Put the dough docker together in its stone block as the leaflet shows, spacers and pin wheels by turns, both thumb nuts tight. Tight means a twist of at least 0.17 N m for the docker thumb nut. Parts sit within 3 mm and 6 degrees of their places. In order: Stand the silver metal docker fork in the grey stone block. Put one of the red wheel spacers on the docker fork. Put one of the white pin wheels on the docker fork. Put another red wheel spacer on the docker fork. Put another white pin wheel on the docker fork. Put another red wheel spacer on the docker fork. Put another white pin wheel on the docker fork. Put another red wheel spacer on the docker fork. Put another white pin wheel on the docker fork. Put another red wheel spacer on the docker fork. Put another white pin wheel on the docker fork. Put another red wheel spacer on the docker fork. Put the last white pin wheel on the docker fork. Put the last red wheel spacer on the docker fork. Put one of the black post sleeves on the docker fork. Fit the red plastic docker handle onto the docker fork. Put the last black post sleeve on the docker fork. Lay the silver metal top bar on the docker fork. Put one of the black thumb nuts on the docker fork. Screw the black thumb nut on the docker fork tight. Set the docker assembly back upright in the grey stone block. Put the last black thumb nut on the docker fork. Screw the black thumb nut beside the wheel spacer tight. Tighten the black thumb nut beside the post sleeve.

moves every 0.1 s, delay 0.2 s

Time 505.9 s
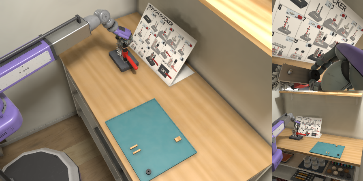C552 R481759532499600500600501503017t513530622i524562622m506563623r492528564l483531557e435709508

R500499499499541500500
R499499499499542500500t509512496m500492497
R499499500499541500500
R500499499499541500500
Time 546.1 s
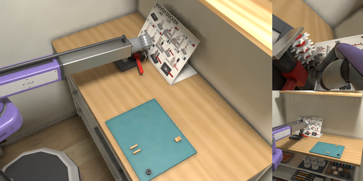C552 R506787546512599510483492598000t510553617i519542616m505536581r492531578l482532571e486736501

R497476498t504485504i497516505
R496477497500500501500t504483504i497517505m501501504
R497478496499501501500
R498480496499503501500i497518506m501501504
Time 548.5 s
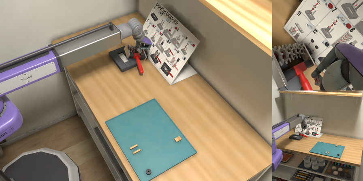C552 R502772531478597488574525563000t509545618i519545617m506536580r492531578l482532571e473717502

R499499493496517505500
R499499493496517505500
R499500493495516504500
R499500494496515504500
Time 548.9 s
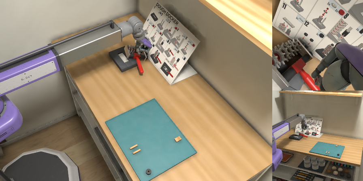C552 R501772529468594488584534542000t509545618i519545617m506536581r492531578l482532571e474716505

R499500495497511503500
R500500496498508502500
hold
Rm500500504
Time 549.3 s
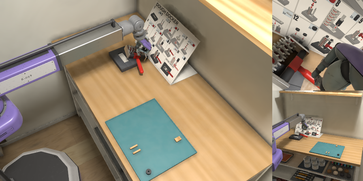C552 R501773527461592491589540524000t510541620i518550619m506536582r492531578l482532571e475716507

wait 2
Rt500498501i500503501m500500502
Rt500489503i500514502m500505509r499502504l500501501
Rt500473503i501528501m498525528r498510524l498505514
Rt501464501i503537498m498545534r496540542l493526531
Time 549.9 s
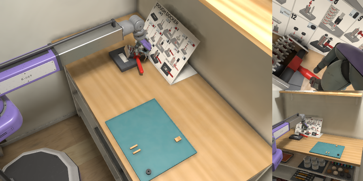C552 R501773527461591491589540522000t514535622i516561622m506536587r492531578l482532571e475716507

Rt501466498i505528497m499555525r496566536l489551531
Rt500477497i504518496m500540510r497557518l491557515
Rm500524501r501532502l496541499
Rt500496499m500513499r501513498l500519494
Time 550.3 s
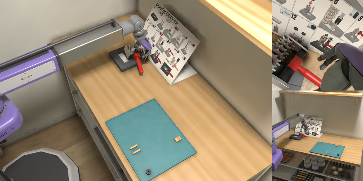C552 R501773527461591491589540522080t515497624i520599621m504587623r487581623l473568606e475716507

Rr501508498l501510495
R499501499t500503500i500496501m500495500r500501498l501496502
R500506498t500507500i500493502m500489500r500495499l500491504
R500509498t500510500i500491503m500488500r500491499l500491504
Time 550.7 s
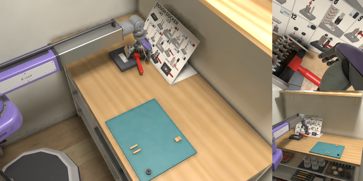C552 R501773527461591491589540522093t515490622i521604619m504604623r488604620l472599600e475716507

R500511498501500501500t500511500i500493502m500490500r500490499l500493503
R500511498t500510500i500494502m500490500r500490500l500493502
R501510497t500511500i500493501m500489500r500490500l500491502
R501510498t500510500i500491501m500490500r500489500l500497501
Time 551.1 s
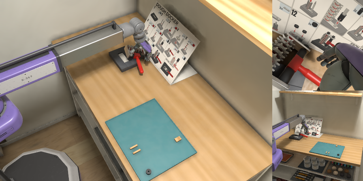C552 R501777526460591491589541522075t515502622i521594622m504590623r488593619l472588605e476719507

R500511499t500508500i500490501m500495500r500490500
R500512499t500506500m500496500r500496500l501500500
R499511499t500505500i500496500m500498500r500497500l501497501
R499510499501500500500t500500499
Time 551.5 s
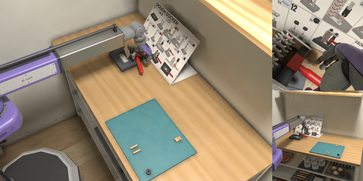C552 R501782526460591491588541522053t515513622i521583623m504579623r488580620l472583606e476723506

R498510499t500501500
R498511499t500501500i500497500
R498511499t500503500i500499500m500499500
R498508499t501514497i500492500m500496499
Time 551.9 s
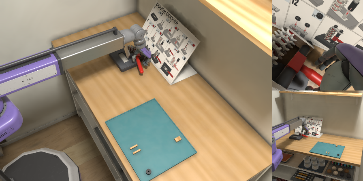C552 R501787526460591492588541522048t515516622i521580623m504578623r488578620l473580607e476727506

Rt500501500i500499500m500501500
R499500499m500501500
hold
hold
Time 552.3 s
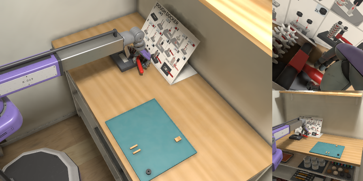C552 R500790526460591492588541522039t516522621i521576623m504576623r488578620l473580607e476730506

R500495498t500502500i500497500m500498500r500498500l500498500
R500492497t500501500i500499500m500499500r500495500l500495501
R500493497t500512497i500494499m500496499
Rt500501500i500497500m500499500r500499500
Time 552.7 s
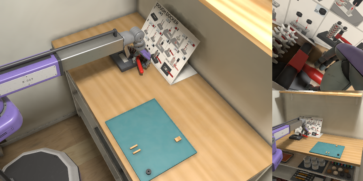C552 R501789525460591492588541522042t515519622i521576623m504576623r488577620l473579607e476730506

Rt500502500i500497500r500499500
Rt501512497i500491499m500496499
Rt500499500i500499500m500499500
Ri500502500m500499500
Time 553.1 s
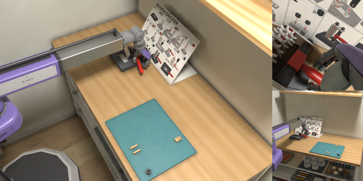C552 R501788525460591492588541522035t515523622i521572623m504575623r488574620l473575608e476729505

hold
Rt500498501i500501500r500499500
Rt500503500i500496500m500497500r500495500l500496500
Rt500504500i500496500m500496500r500495500
Rt500504500i500496500m500496500r500494500l500495500
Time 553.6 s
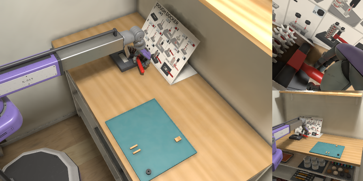C552 R501788525460591492588541522035t515523622i521572623m504573622r488573620l473575608e476729505

Rt500503500i500496500m500496500r500494500l500495500
Rt500503500i500496500m500496500r500495500l500494500
Rt500503500i500496500m500496500r500494500l500495500
Rt500503500i500496499m500496500r500494500l500495500
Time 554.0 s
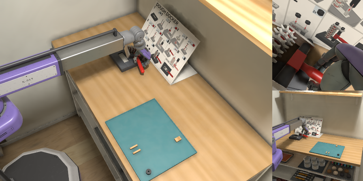C552 R501788525460591492588541522025t515527622i521567623m504568622r488566620l473569608e476729505

Rt499504500i500495499m500496500r500497500l500496500
Rt499499500m500496500r500500499l500496500
Ri500503501m500496501l500496500
Rt500504499i500502500m500501500r500498499l500499500
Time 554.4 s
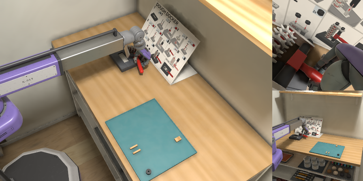C552 R501788525460591492588541522019t515529622i521562622m504563622r488562620l472562608e476729505

Rt502522493i499493498m500497498
Rt505536483i499482494m500492495r500496499
Rt506541476i499478492m501487494r501493498
Rt506539477r501492497
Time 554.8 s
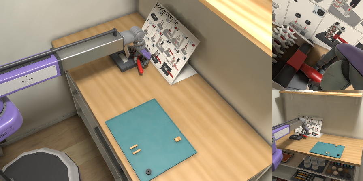C552 R501788525460591492588541522017t515530622i521563622m504562623r488562620l472560608e476729505

R500498499500500499500
R499497499501500496500
R498496499501500494500
R497496499502501493500i500478492
R497496499502501493500
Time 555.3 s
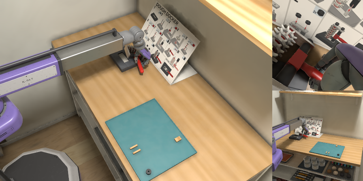C552 R501788525462592492589539523014t515533621i520562622m505562622r488563619l472560608e475729505

R498496499502501493500
R498496499501501493500
R497496498501501493500
R497496498502500493500
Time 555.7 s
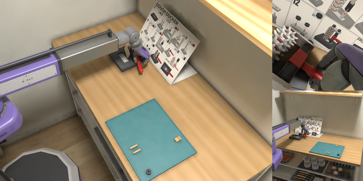C552 R500787525470595495592530524014t515533621i517562622m505562622r488562619l472560608e469729503

R497496499502500493500t505537479i503476492
R497497499502501493500i503476492m500486495l501497500
hold
hold
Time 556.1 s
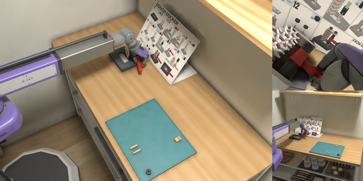C552 R499786525479598497595521525008t516538620i516560622m505560622r488560619l472560608e463729501

Rt505539477i499476491m500487495r500498499l500497500
Rt505536478i498479491m500492497l500497500
Rt504524486
Rt505516492m500500501r500501501
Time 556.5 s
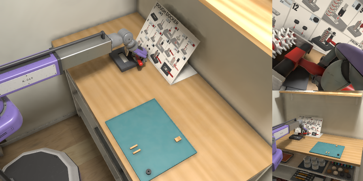C552 R499786525483599498596517524000t517550615i522554621m505546618r488556617l473558608e461729501

Rt504507499i499491495m500498502r500501501
Rt504502503l501499500
Rt503490510i500504502m500503503r500503502
Rt504500502i500499500m501498500r500501501
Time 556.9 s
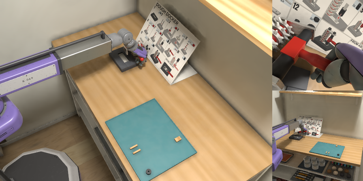C552 R499786525483599498596517524000t514570605i520539615m504543617r488555617l471555607e461729501

Rt502474514i501516507m500508504r500504502l502501500
Rt505504498i500498499m500496499r501499500l502499500
Rt502481511i501511505m499507504r500502501l503500500
Rt502484508i501507502m500507503l502499500
